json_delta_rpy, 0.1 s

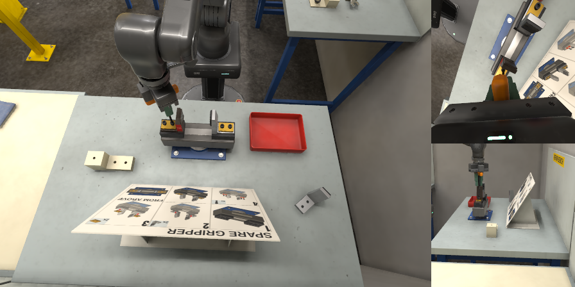R 518 -122 226, 1 0 -100, 86 51 1, 17. Camera 830 9 719, -39 1 -92, -1 100 2

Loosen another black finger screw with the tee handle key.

{"arm": {"rotation": {"roll": 0.1, "pitch": -0.2, "yaw": 12.3}, "grip": 0.00}}
